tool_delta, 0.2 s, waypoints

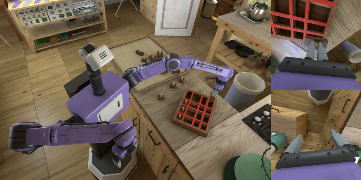R -43 731 269, 0 100 0, 63 0 78, 94. L 556 914 764, 0 100 0, 46 0 89, 14. Base. Camera 1067, 0 75 66, 100 0 0

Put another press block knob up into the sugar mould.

R500502500500500500500 L501502500500500500495 B500500491
